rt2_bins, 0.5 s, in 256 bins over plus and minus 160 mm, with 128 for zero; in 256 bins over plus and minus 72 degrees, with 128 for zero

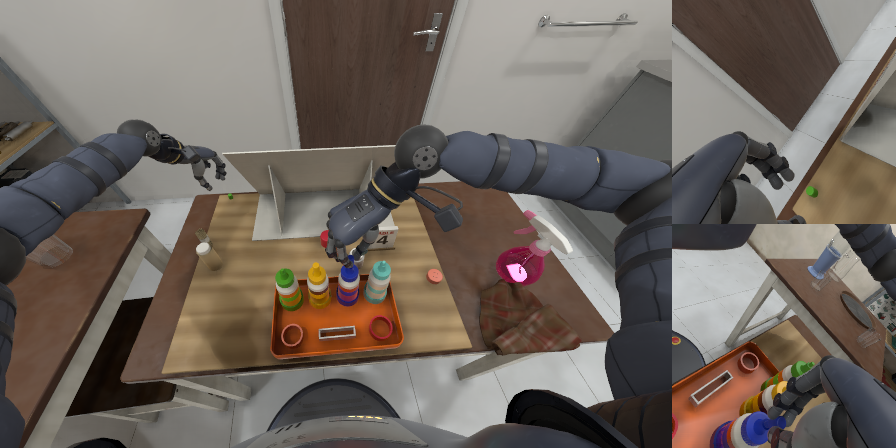R 369 -58 187, 0 0 -100, -29 96 0, 4, tips 14 35 124, 24 54 125, 6 56 125, -10 43 56, -22 42 51. L 712 300 111, 0 0 -100, -90 43 0, 34, tips 15 -22 125, 23 -71 125, 6 -71 125, -10 -40 66, -22 -39 60. Base. Camera 127 -7 585, 63 -6 -77, -9 -100 0

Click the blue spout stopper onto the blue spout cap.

0 129 128 129 128 128 128 255 128 128 128 128 128 128 128 128 128 128 128 128 128 128 128 128 128 128 128 128 128 164 128 128 128 128 128 128 128 128 128 128 128 128 128 128 128 128 128 128
